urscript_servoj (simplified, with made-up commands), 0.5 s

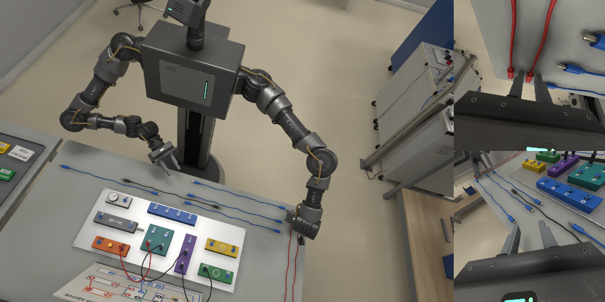R joints 40 32 -108 132 31 -50 -151, 332 17 891, 46 73 -50, 84 -54 0, 39. L joints 86 54 -133 65 -77 23 -81, 353 600 836, -50 -1 -87, 1 -100 0, 22. Torso joints 780. Base. Camera 885 224 1986, -56 0 -83, -24 96 16
right: servoj([0.6997, 0.5557, -1.8899, 2.3101, 0.5491, -0.8670, -2.6438])
right: rq_move(166)
left: servoj([1.5055, 0.9484, -2.3246, 1.1390, -1.3360, 0.3984, -1.4205])
left: rq_move(203)
set_torso([0.780])
set_base([0.000, 0.000, 0.0000])

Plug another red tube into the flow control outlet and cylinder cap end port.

left: servoj([1.5068, 0.9469, -2.3234, 1.1402, -1.3380, 0.3985, -1.4182])
left: rq_move(254)
set_base([0.000, 0.000, -0.0001])
